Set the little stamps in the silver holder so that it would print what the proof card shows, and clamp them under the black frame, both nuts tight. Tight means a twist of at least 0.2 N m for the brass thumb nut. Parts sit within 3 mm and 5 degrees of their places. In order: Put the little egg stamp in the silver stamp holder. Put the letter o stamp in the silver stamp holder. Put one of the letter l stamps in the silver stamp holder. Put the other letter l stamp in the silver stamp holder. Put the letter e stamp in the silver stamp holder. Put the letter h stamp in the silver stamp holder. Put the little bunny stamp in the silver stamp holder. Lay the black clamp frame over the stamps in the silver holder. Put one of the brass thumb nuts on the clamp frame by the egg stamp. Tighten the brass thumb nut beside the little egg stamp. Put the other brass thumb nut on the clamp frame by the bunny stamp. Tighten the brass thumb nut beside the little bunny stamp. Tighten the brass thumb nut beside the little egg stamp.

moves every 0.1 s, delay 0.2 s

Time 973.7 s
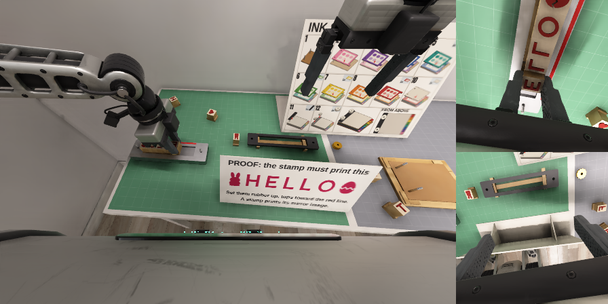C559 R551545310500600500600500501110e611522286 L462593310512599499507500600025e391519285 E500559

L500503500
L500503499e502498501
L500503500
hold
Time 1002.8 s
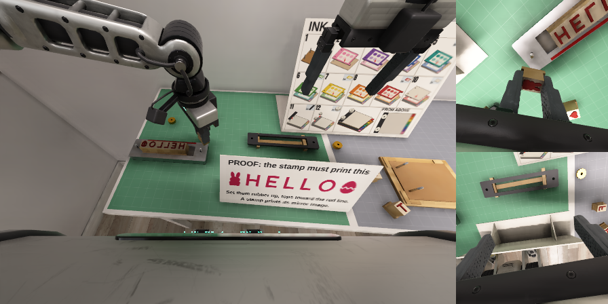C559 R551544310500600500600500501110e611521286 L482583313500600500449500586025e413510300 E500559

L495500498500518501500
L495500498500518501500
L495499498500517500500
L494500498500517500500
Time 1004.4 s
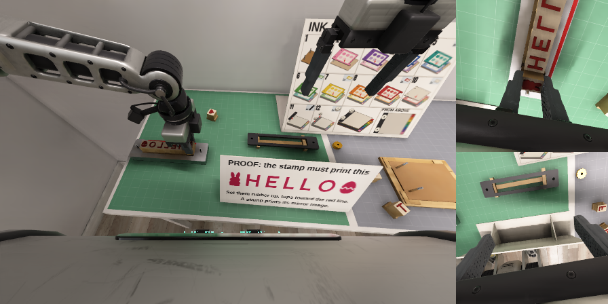C559 R551545310500600500600500501110e611522286 L473592310500600500506500600025e405516297 E500559

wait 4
L499500500
hold
L498500500
L498501500
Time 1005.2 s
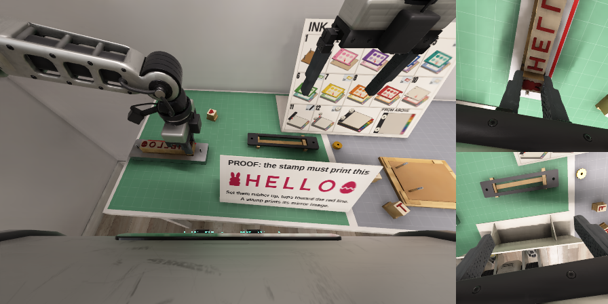C559 R551544310500600500600500501110e611521286 L473592310500600500506500600025e405516296 E500559

hold
hold
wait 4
L500500500499501500500
L500501499
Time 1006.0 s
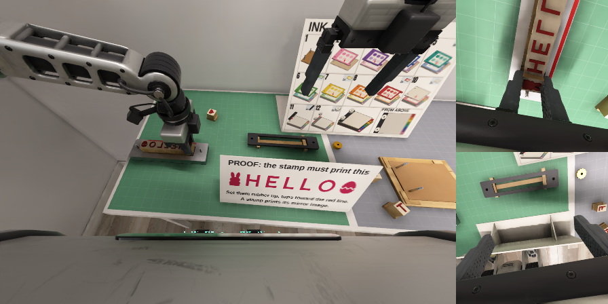C559 R551544310500600500600500501110e611521286 L472593310500600500506500600025e405516296 E500559

L500503499
L500503500
L500503500
hold
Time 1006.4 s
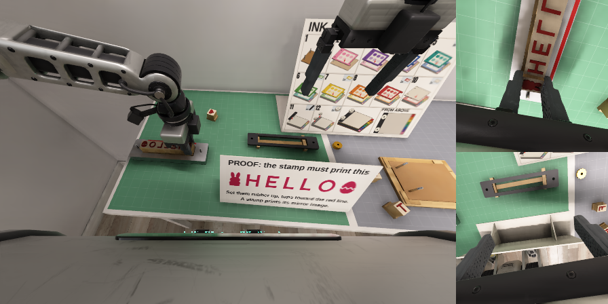C559 R551544310500600500600500501110e611521286 L472593310500600499507501600025e405516296 E500559

L500502500
L500502500
L500502500
hold
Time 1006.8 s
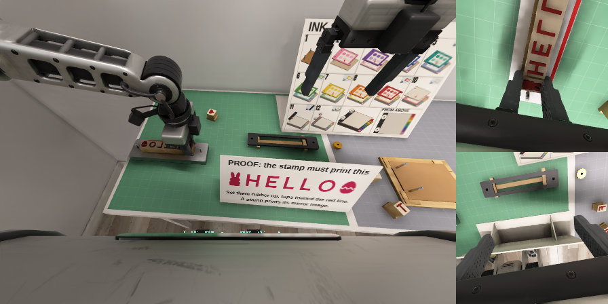C559 R551545310500600500600500501110e611521286 L472594310500600499507501600025e405517296 E500559

L500501500
hold
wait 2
L500500500500500500515
hold
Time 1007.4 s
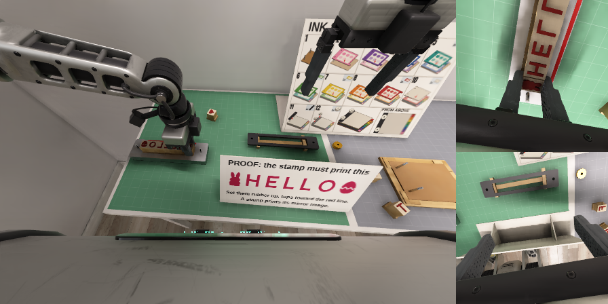C559 R551544310500600500600500501110e611521286 L472595310500600499507501600025e405517297 E500559

hold
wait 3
R503500500 L500498500
R507500500500500500490e507495492 L499496500
R514500500e511491486 L500493500
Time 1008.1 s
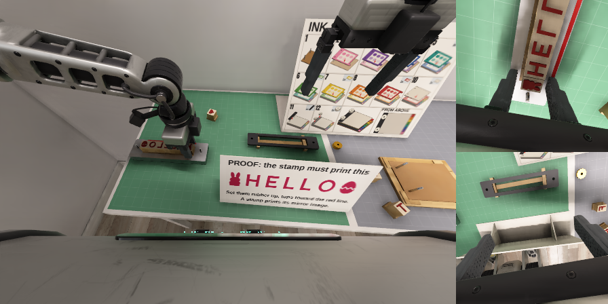C559 R551544310500600500600500501110e611522286 L472595310500600499507501600040e405517296 E500559

R521500500500500500484e515491480 L501489500501500501504
R527501500500501500500e518493475 L503485501
R532501501500501500490e519493471 L507482502500500500507
R533500501e517491470 L516482506
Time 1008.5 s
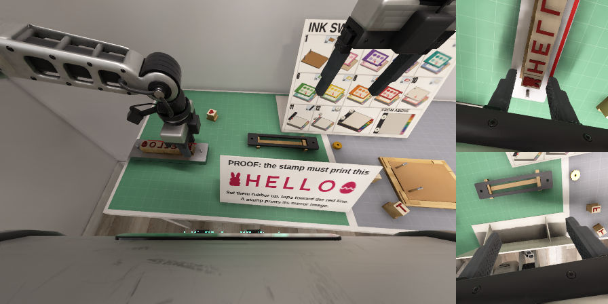C559 R558545310500600500600500501089e618518278 L472591310499600500507500600044e405515296 E500559

R534500501500501500489e514497473 L524484509500500500504
R534500501e512503476 L529489510
R535501502500501500489e510504478 L531495510500500500504
R534501502 L533499511
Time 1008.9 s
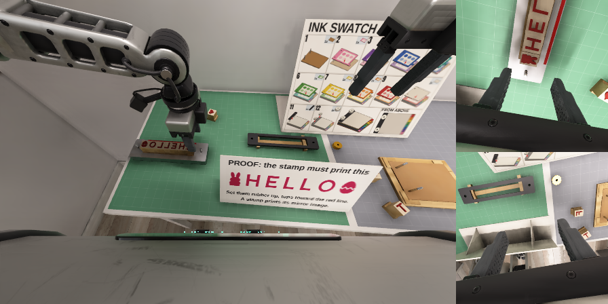C558 R572545311500600500600500499068e624517266 L480584313499600500507500600055e413511300 E500559

R533501502500500499493 L534500511500500500503
R530501501500500499500 L535501512
R525501501 L534501512500500499504
R517500500500501500500 L534500511
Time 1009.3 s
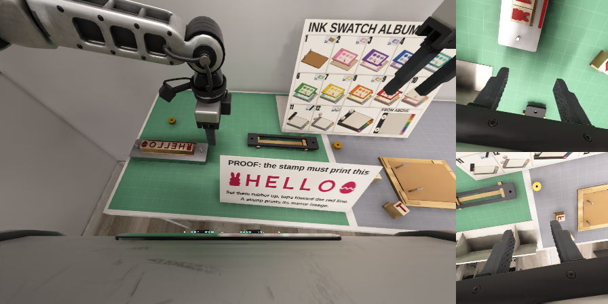C559 R587545312500600500600500499050e627519258 L494583317499600500507500600062e427513306 E500559

R510500500 L533499509
L533500505501500500500
R501500500500500500497 L533502501
L534503499
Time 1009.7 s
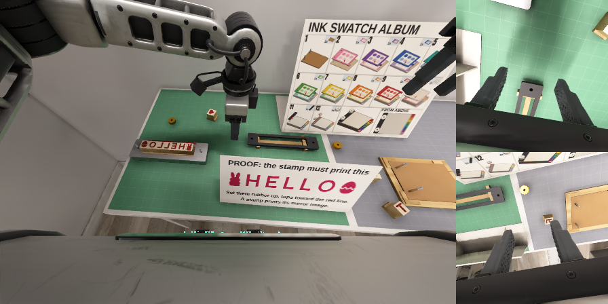C559 R593546312500600500600500498050e628519256 L509583322499600500507501600066e441514308 E500559

L534503499
L535502499
L535502499
L533503499
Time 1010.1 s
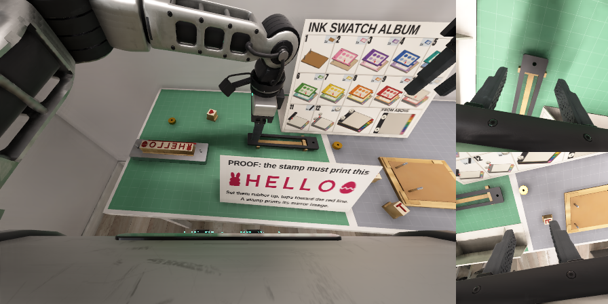C559 R593545312500600500600500498047e628519256 L523585322499600500507500600066e456517308 E500559

L531504500
L525507500
L519510500
L513512500
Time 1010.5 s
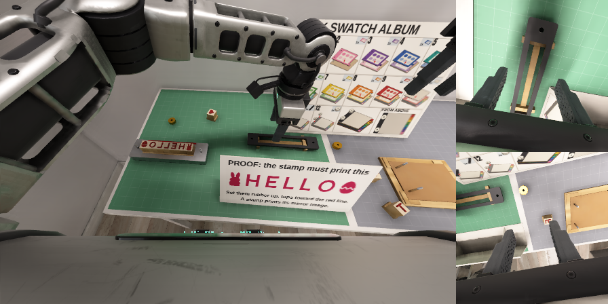C559 R593545312500600500600500498047e628519256 L537586322499600500507500600066e470520305 E500559

L510511499
L507507499
L505504500
hold
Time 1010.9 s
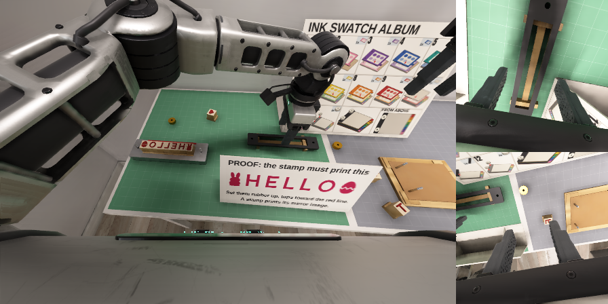C559 R593545312500600500600500498047e628519256 L543591321499600500507500600066e475523303 E500559

hold
hold
hold
L500501500
L500503500500500500497
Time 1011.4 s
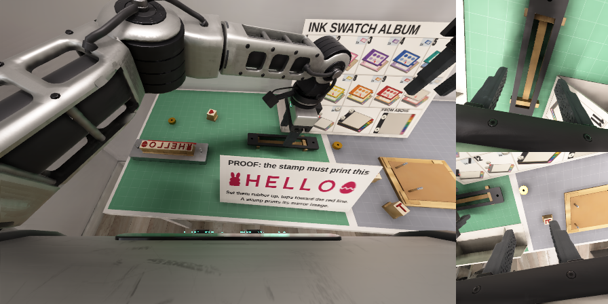C559 R593545312500600500600500498047e628519256 L544591321499600500507500600066e475523303 E500559

L500505500
L500506500
L500506500
L500505500
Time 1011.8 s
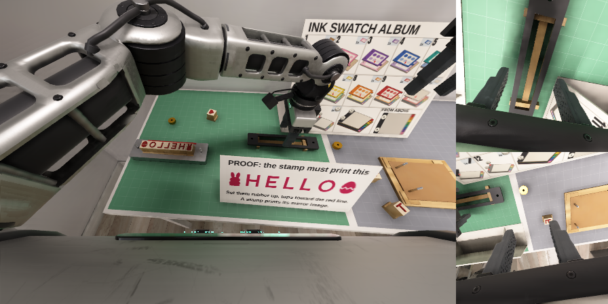C559 R593545312500600500600500498047e628519256 L544593321499600500507500600063e476524303 E500559

L500505500
L500505499500500500496
L500506499
L500506500
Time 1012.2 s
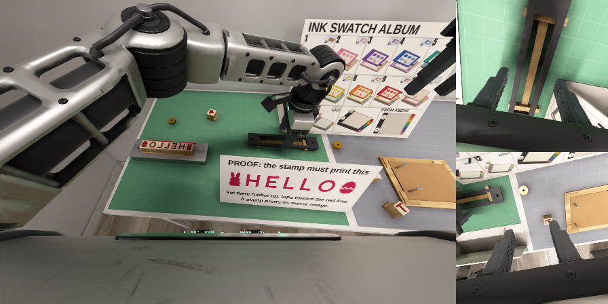C559 R593545312500600500600500498047e628519256 L544595321499600500507500600059e476525303 E500559

L500505500
L500505500
L500506500
L500506500500500500497
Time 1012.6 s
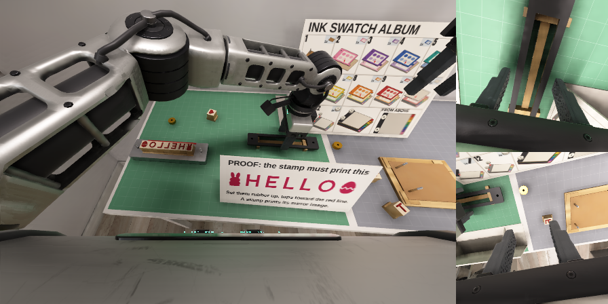C559 R593545312500600500600500498047e628519256 L544598321499600500507500600059e476527302 E500559

L501505499
L501504499
hold
hold
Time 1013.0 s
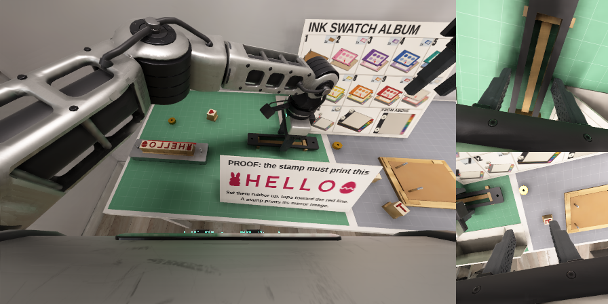C559 R593545312500600500600500498047e628519256 L544600321499600500507500600056e477528302 E500559

L500500500500500500460
L500500500500500500460
L500500500500500500490
L500500500500500500490
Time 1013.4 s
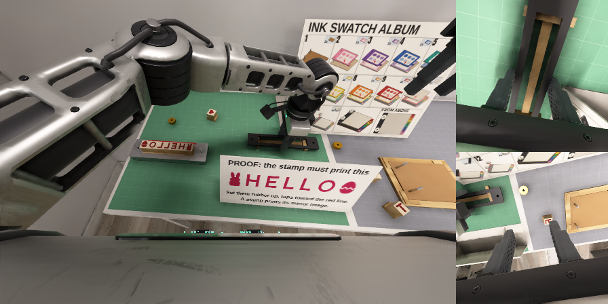C559 R593545312500600500600500498047e628519256 L544600321499600500507500600045e477528302 E500559

L500500500500500500490
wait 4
L500498500
L500495500
L499491501
L499487500
L498484500500499500500
L496481500
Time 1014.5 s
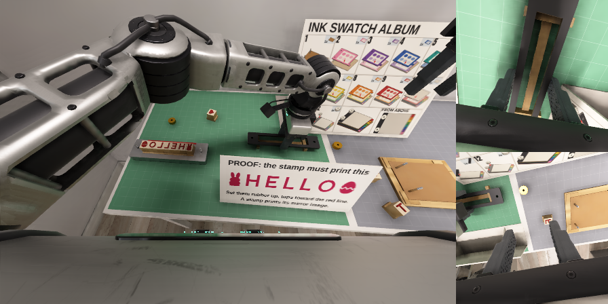C559 R593545312500600500600500498047e628519256 L544597321499600500507500600045e476526302 E500559

L487478501
L478476501
L470482500499500500500
L467490500e467485508
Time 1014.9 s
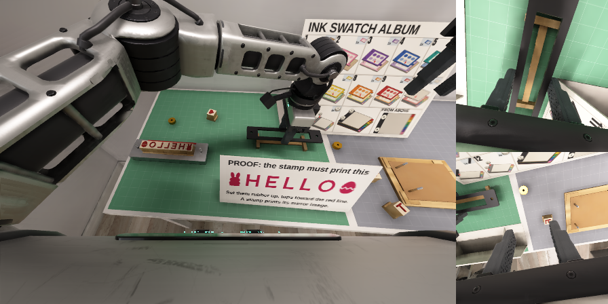C559 R593546312499600500600501498047e628519256 L540589321499600501506499600045e469520305 E500559

L465495499e465490507
L465498498e465492505
R500500500 L464499499e466496504
L464499500e465496502
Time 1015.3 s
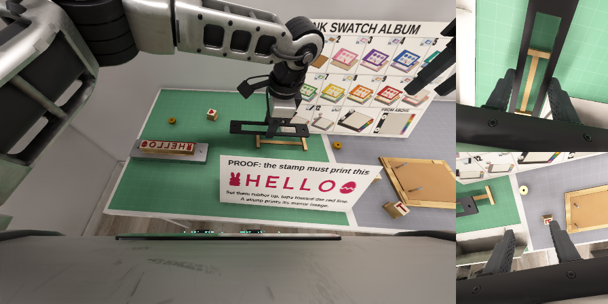C559 R593545312499600500600501498047e628519256 L526584321500600500506500600045e454515308 E500559

L463499499e464497500
L462499499e465496498
L463499499e464496496
L463498499e465495494
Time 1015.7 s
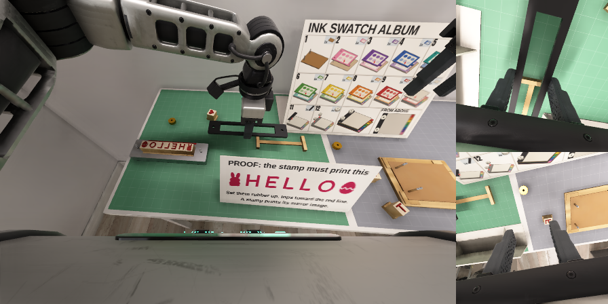C559 R593546312500600500600500498047e628520255 L510584320500600500506500600045e438514308 E500559

L463499499
L463499499
L463499498
L464499496
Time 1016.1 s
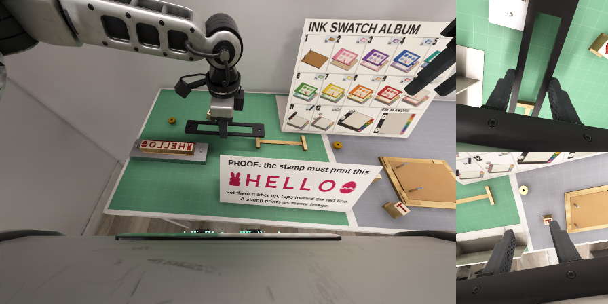C559 R593545312499600500600501498047e628519256 L494583320500600500506500600045e423512304 E500559

L465501494
L465502491
L465501489
L465500489
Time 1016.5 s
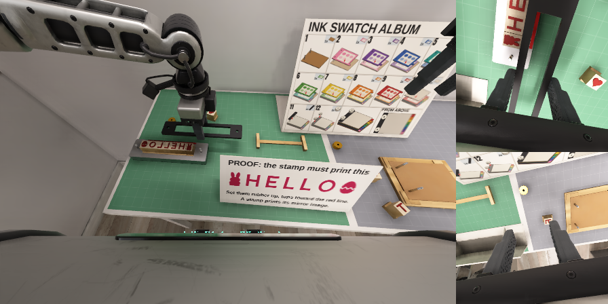C559 R593545312499600500600501498047e628519256 L478584317500600500506500600045e409512298 E500559

L465501491e470500478
L467502492e471501477
L474505493e479503482
L481509495e485505487
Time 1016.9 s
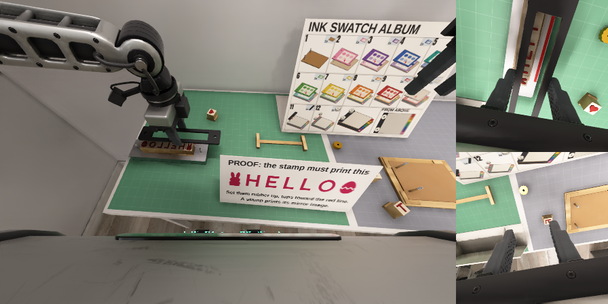C559 R593545312499600500600501498047e628519256 L463584313500600500506500600045e395513288 E500559

L488511496e491504492
L493510498
L497508499
L499507500
